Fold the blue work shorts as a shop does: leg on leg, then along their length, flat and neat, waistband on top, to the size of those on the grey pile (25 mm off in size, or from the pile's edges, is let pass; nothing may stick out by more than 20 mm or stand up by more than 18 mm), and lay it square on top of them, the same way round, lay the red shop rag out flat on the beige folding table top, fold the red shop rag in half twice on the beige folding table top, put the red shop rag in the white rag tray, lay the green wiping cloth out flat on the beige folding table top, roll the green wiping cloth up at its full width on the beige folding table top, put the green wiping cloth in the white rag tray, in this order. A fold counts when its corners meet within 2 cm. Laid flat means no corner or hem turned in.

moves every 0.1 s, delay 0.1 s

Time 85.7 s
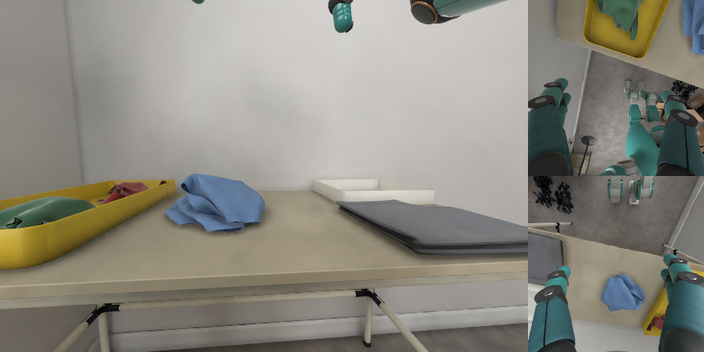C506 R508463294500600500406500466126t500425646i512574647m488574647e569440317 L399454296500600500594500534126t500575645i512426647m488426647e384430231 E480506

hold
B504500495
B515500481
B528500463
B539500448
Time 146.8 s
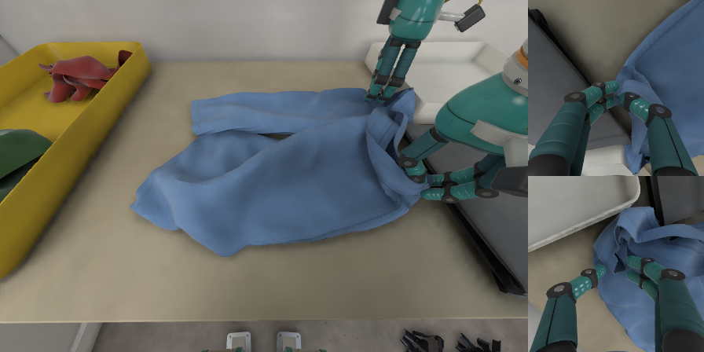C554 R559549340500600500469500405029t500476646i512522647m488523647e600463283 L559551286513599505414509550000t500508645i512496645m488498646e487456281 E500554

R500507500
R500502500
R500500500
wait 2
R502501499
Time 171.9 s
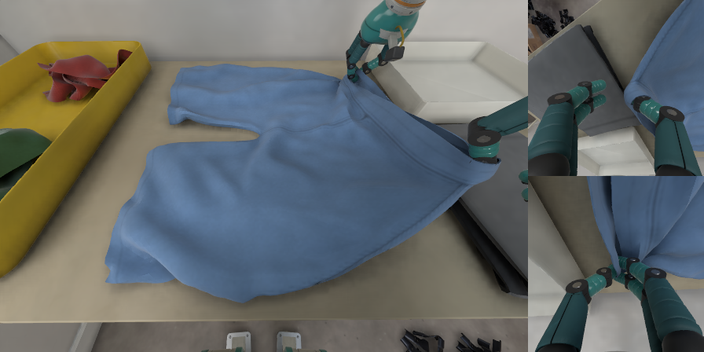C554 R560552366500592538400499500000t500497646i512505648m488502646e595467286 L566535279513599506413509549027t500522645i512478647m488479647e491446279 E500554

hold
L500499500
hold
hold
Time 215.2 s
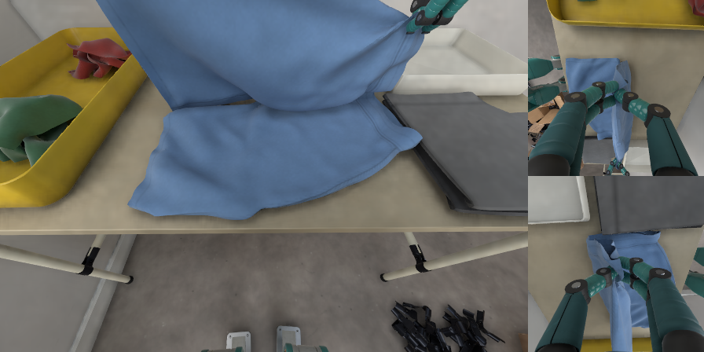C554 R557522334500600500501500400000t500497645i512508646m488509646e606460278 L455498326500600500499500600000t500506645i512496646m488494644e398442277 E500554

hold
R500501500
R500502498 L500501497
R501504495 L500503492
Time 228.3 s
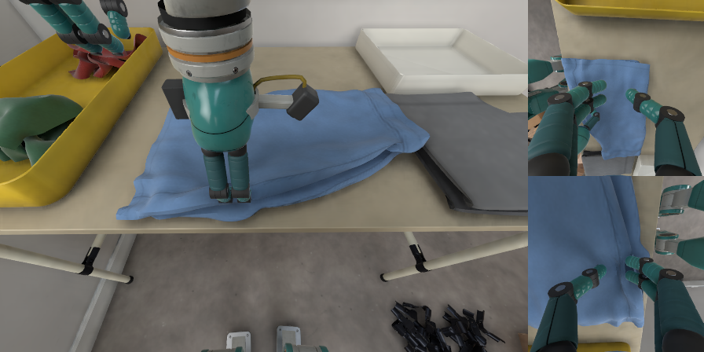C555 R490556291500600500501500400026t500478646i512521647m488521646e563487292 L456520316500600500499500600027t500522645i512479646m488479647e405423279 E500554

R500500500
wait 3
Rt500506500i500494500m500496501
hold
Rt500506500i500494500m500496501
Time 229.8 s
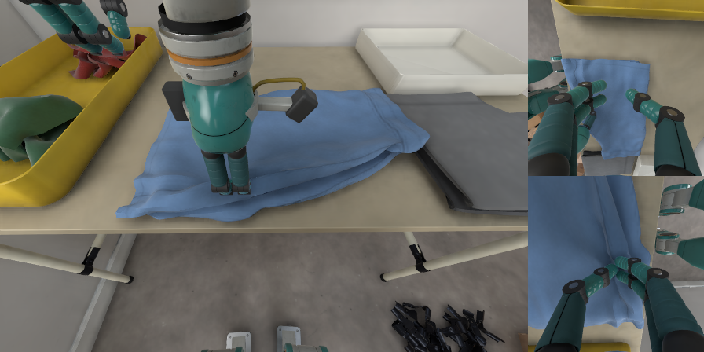C555 R490556292500600500501500400000t500494646i512506647m488507647e563487292 L456520316500600500499500600027t500522645i512479646m488479647e405423279 E500554

Rt500505498i500496498m500495498
Rt500517491i500487494m500485493
Rt500526483i500480489m500477487
Rt500528481i500479488m500474485
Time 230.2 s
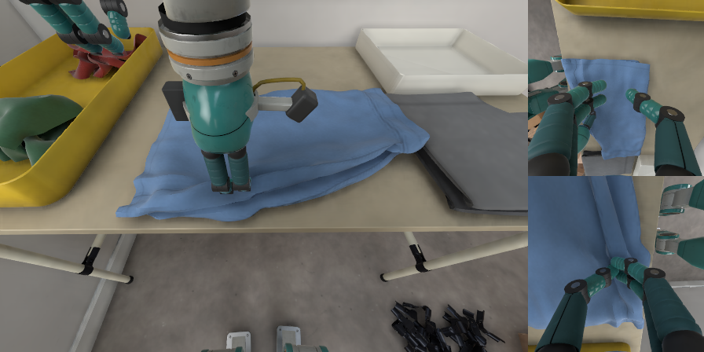C555 R490556292500600500501500400000t500497645i512500645m488506648e563487292 L456520316500600500499500600027t500522645i512479646m488479647e405423279 E500554

Rt500525483i500482489m500475486
hold
Rt500516489i500486492m500490494
Rm500490494
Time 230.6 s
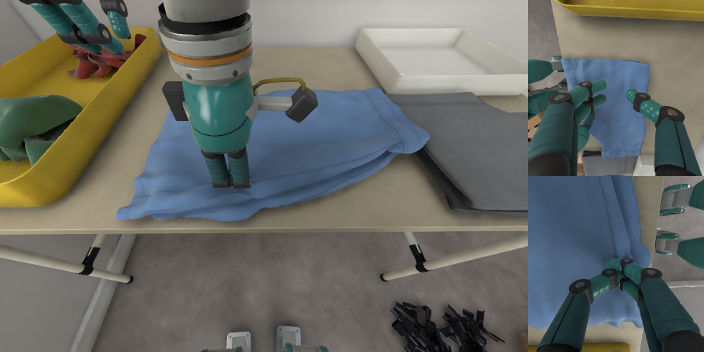C555 R490556292500600500501500400000t500506640i512495643m488492641e563487292 L456520316500600500499500600027t500522645i512479646m488479647e405423279 E500554

Rt500516489i500485492m500489494
Rt500516489i500484491m500488493
Rt500515490m500487493
R500499499m500487492
R500497497t500515489
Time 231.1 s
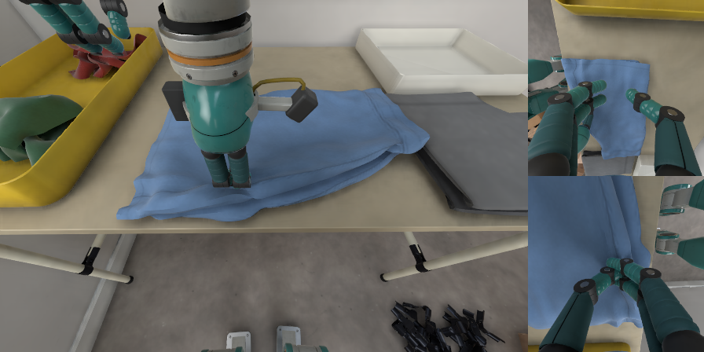C555 R490556291500600500501500400000t500508640i512495643m488493642e563487292 L456520316500600500499500600027t500522645i512479646m488479647e405423279 E500554

R500494496t500516489m500487492
R500493494
R500494491501500500500
R500497490502500500500i500484490
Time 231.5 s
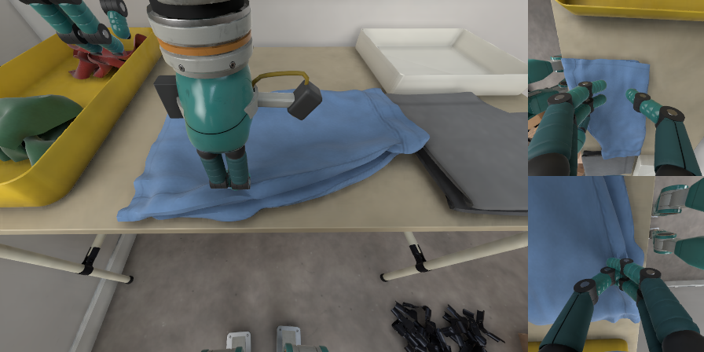C555 R490553289500600500500500400000t500509641i512495644m488492642e564486292 L456520316500600500499500600027t500522645i512479646m488479647e405423279 E500554

R500500489504500500500
R501501488505500500500
R501502488506500500500
R501503489506500500500t500515488
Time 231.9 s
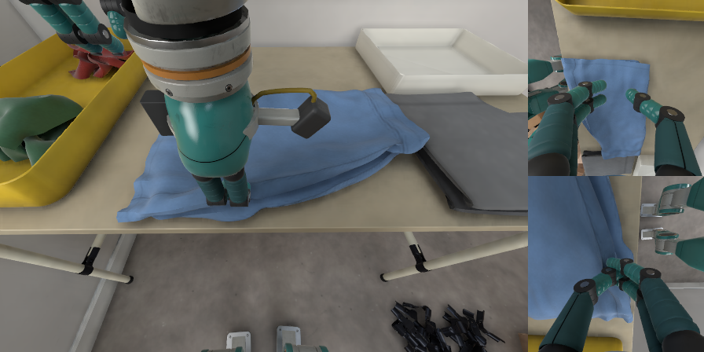C555 R490553284500600507500507400000t500509641i512495644m488492642e563487292 L456520316500600500499500600027t500522645i512479646m488479647e405423279 E500554

R501504490504500500500
R501504491503500500500
R501502494502500500500t500486505i500509503m500512504
hold
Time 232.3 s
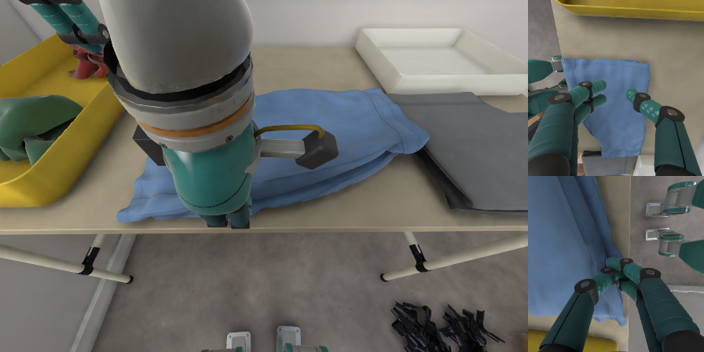C555 R490555280499599513500513401000t500509640i512495643m488492642e562488291 L456521316500600500499500600027t500522645i512479646m488479647e405423279 E500554

R500500499t500487505
hold
hold
Rm500509504
hold
hold
hold
Rm500509504
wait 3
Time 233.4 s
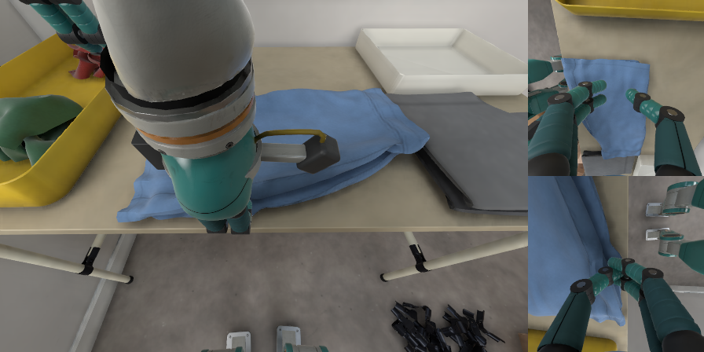C555 R490554280499599513500513401000t500506640i512497644m488495643e562488291 L456520316500600500499500600027t500522645i512479646m488479647e405423279 E500554

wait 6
R501497501
R501492502499500500500t500484506i500512504m500514505
R502489504498500500500t500475506i500522504m500523505
R502489505497500500500t500469505i500527503m500526504
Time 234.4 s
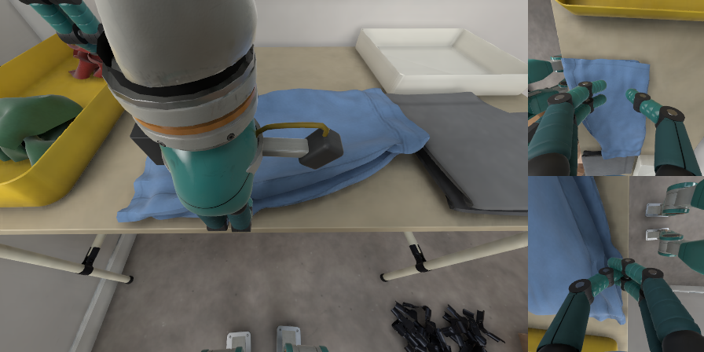C555 R490553280499599513500513401000t500505640i512497643m488495643e562487292 L456520316500600500499500600027t500522645i512479646m488479647e405423279 E500554

R502490507497500500500i500526504m500532505
R502492509497500500500t500473506
R502497510495500500500t500484502i500516502m500519502
R502502511494500500500
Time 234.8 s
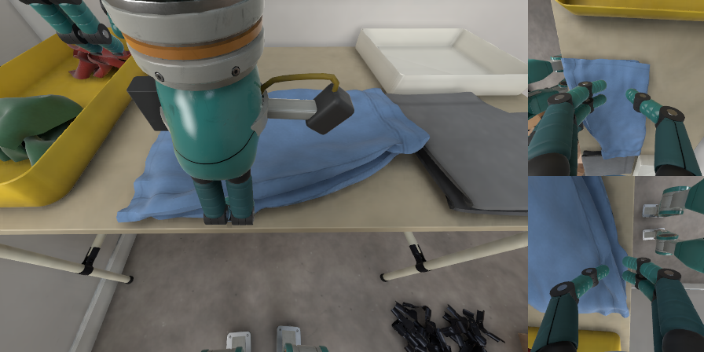C555 R491549283499600508500508400024t500478645i512519646m488521647e565484292 L456520316500600500499500600027t500522645i512479646m488479647e405423279 E500554

R501505510495500500500t500495501
R501507507496500500500
R501509503
R500511501
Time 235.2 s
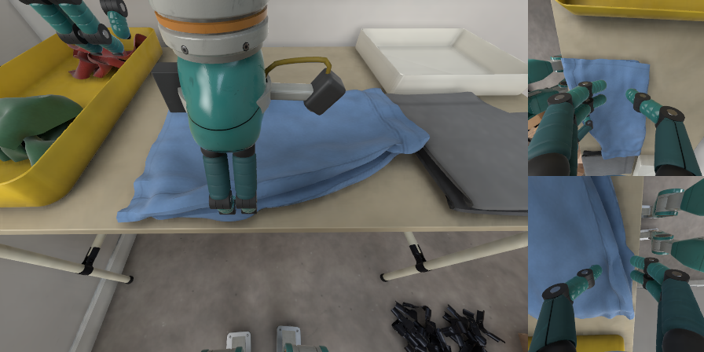C554 R494549283499600500501500400040t500471646i512528647m488528647e568484288 L458519312500600500499500600027t500522645i512479646m488479647e407421274 E500554

R500512500
R500513501
R500511501
R500508500
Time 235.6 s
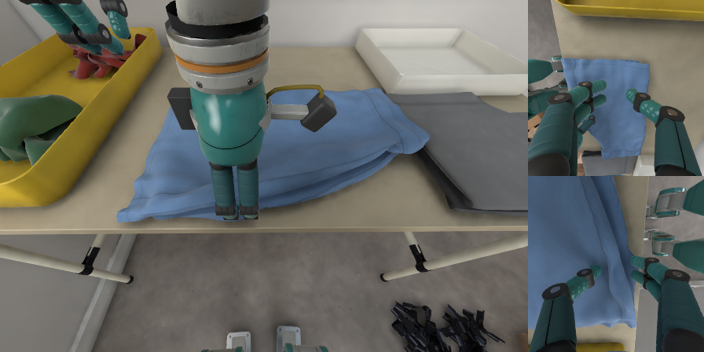C555 R492556287499600500500500400040t500471646i512528647m488528647e566488291 L456520316500600500499500600027t500522645i512479646m488479647e405423279 E500554

R500504500
R500502500
hold
hold
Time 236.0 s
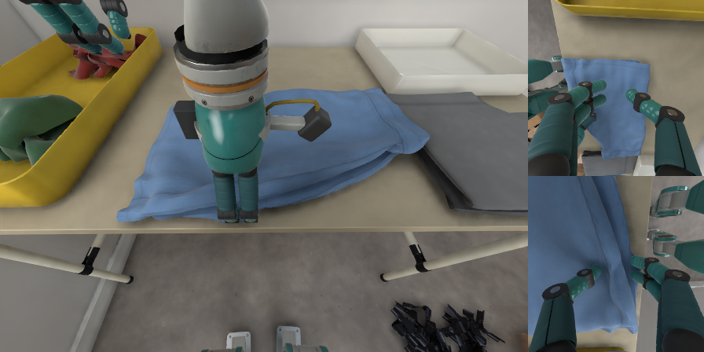C555 R492558288499600500500500400041t500471646i512528647m488528647e566489291 L456520316500600500499500600027t500522645i512479646m488479647e405423279 E500554

Rt500505500i500495500m500496500
Rt500506500m500495500
Rt500506500i500495500
Rt500506500i500494500m500495500
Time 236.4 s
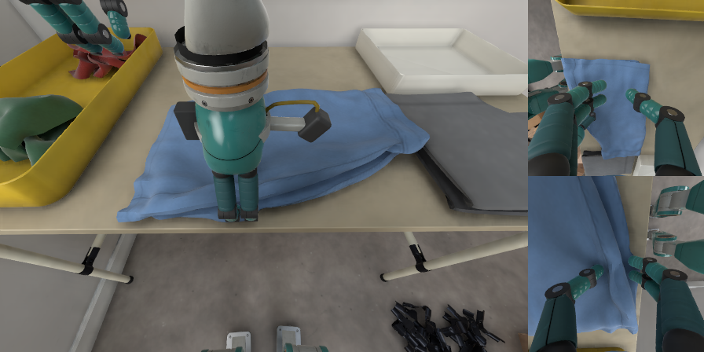C555 R492558287499600500500500400033t500475646i512524647m488525647e566489291 L456520316500600500499500600027t500522645i512479646m488479647e405423279 E500554

Rt500506500i500495500m500495500
Rt500506500i500494500m500495500
Rt500506500i500494500m500495500
Rt500506500i500494500m500495500
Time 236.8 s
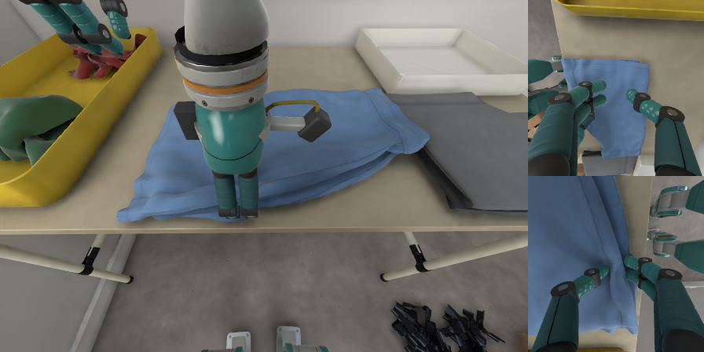C555 R492558287499600500500500400021t500481646i512519647m488520647e566489291 L456520316500600500499500600027t500522645i512479646m488479647e405423279 E500554

Rt500506500i500494500m500495500
Rt500506500i500494500m500495500
Rt500506500i500494500m500495500
Rt500507500i500494500m500495500
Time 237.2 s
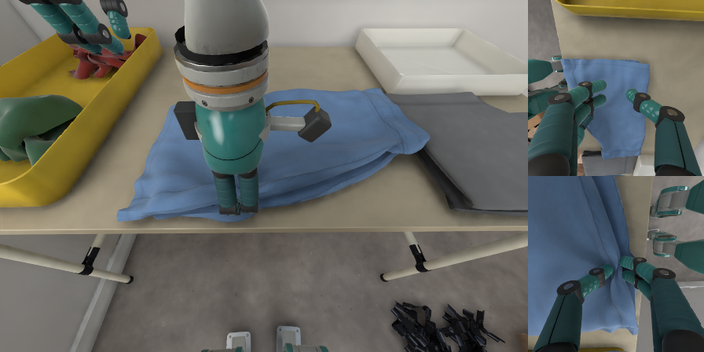C555 R492558288499600500500500400009t500488646i512512647m488515647e566489291 L456520316500600500499500600027t500522645i512479646m488479647e405423279 E500554

Rt500507499i500494499m500494499
Rt500507499i500493499m500494499
Rt500507499i500493499m500494499
Rt500502499m500494500
Ri500495499m500493499
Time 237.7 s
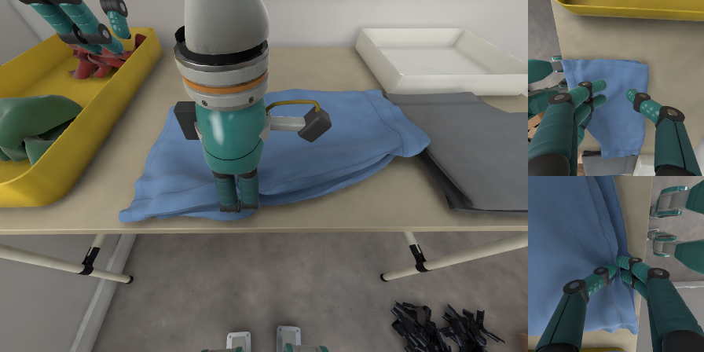C555 R492558287499600500500500400001t500492647i512508648m488512648e566489291 L456520316500600500499500600027t500522645i512479646m488479647e405423279 E500554

Ri500497499m500492499
R500500500m500491498
Rm500492499
Rt500505498i500496498m500496498
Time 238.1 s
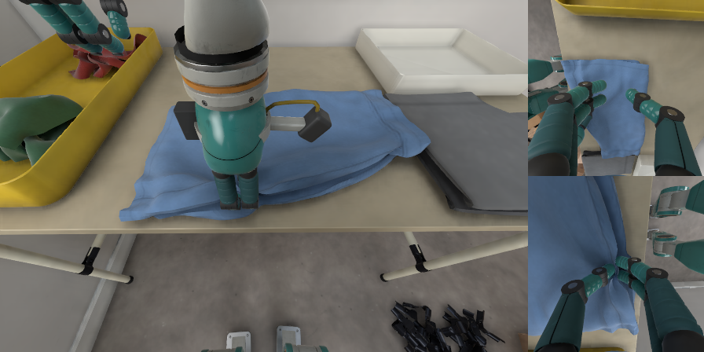C555 R492558287499600500500500400001t500490647i512507648m488508648e566489291 L456520316500600500499500600027t500522645i512479646m488479647e405423279 E500554

Rt500515493i500488495m500490495
Rt500525486i500480490m500481490
Rt500533479i500474485m500475485
Ri500475486m500475486
hold
Rt500530481
R500498500
R500495499
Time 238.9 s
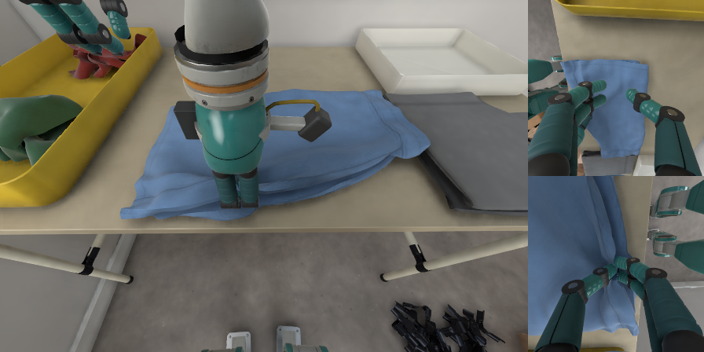C555 R492558288499600500500500400000t500492646i512505647m488506647e566489291 L456520316500600500499500600027t500522645i512479646m488479647e405423279 E500554

R500492499
R500490499500500499500
R500492498
R500496496501500500500
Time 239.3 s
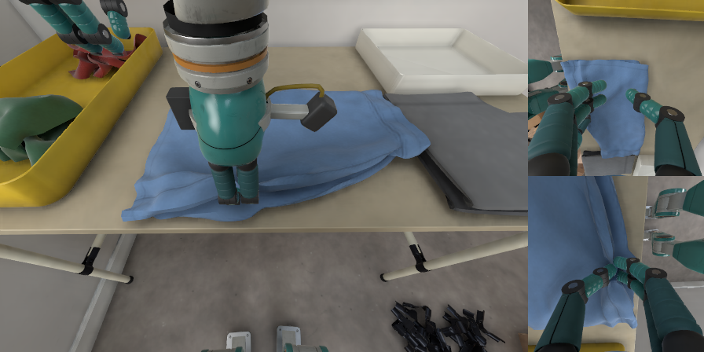C555 R492554287500600500500500400000t500492646i512505647m488506647e566487291 L456520316500600500499500600027t500522645i512479646m488479647e405423279 E500554

R500498493503500500500
R501500491504500500500
R501501490505500500500
R501502489505500500500
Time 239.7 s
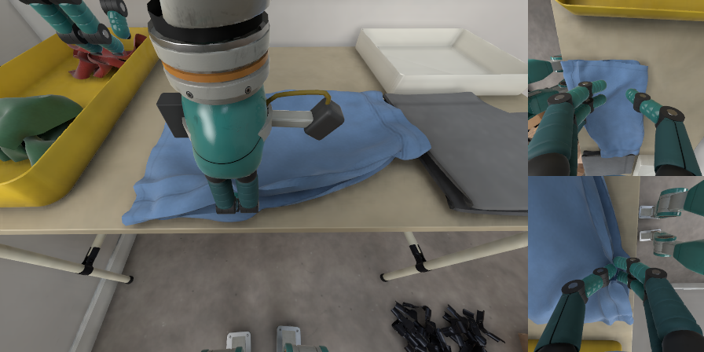C554 R494552280500600505501505400000t500492646i512505647m488506647e568486288 L458519312500600500499500600027t500522645i512479646m488479647e407421274 E500554

R500502490503500500500
R501502491502500500500
hold
hold
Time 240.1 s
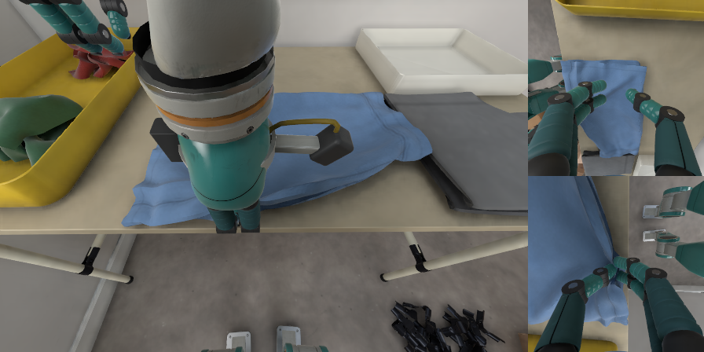C555 R493554280500600510500510400000t500492646i512505647m488506647e565488291 L456520316500600500499500600027t500522645i512479646m488479647e405423279 E500554

R500500499
hold
hold
hold
R499502500t500529482i500478488m500478488
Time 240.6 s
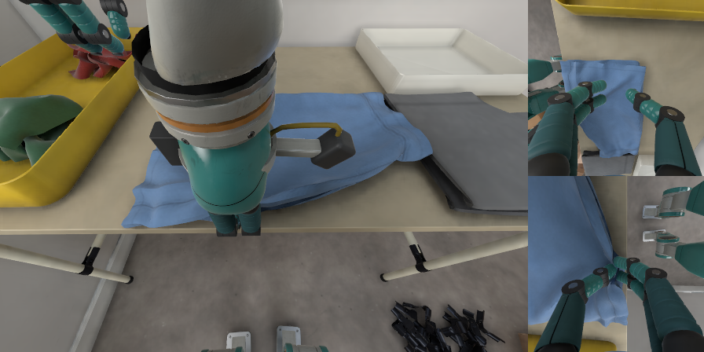C555 R493554280500600510500510400000t500492646i512505647m488506647e565488291 L456520316500600500499500600027t500522645i512479646m488479647e405423279 E500554

R499504500501500500500t500517489i500489493m500489493
R500505500t500498497i500506498m500505498
R500504499t500486500i500516500m500515500
Rt500484500i500517500m500516500
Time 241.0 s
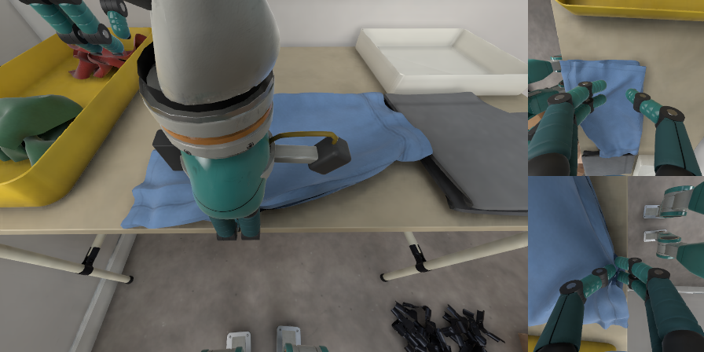C555 R493556280500599511500511401000t500491644i512508646m488508646e565489291 L456520316500600500499500600027t500522645i512479646m488479647e405423279 E500554

R500501500t500486501
Rt500495500i500506500m500506500
Ri500501500m500501500
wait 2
R500494500499500500500
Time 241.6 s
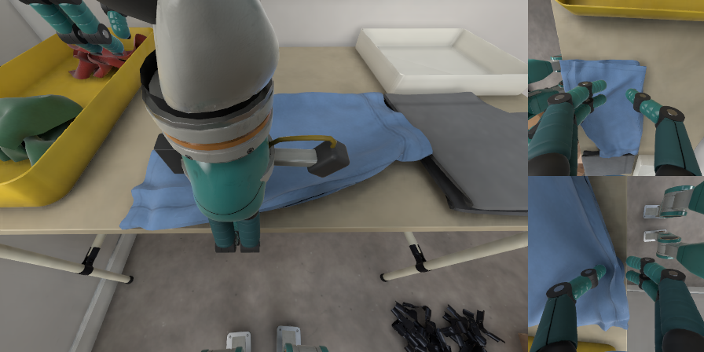C555 R493556280500599511500511401028t500477645i512522646m488522646e564489291 L456520316500600500499500600027t500522645i512479646m488479647e405423279 E500554

R501488499498500500500
R502483497497500500500
R502480497496500500500
R503480499497500500500
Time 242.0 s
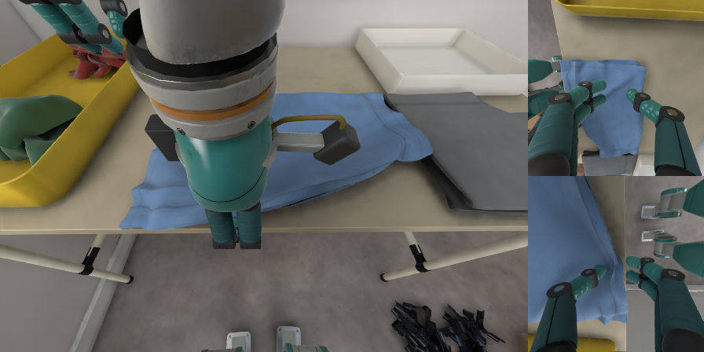C555 R493552279500600508500508400027t500477645i512522646m488521646e565487291 L456520316500600500499500600027t500522645i512479646m488479647e405423279 E500554

R506483500498500500500
R509485501498500500500
R511486503498500500500
R514487505
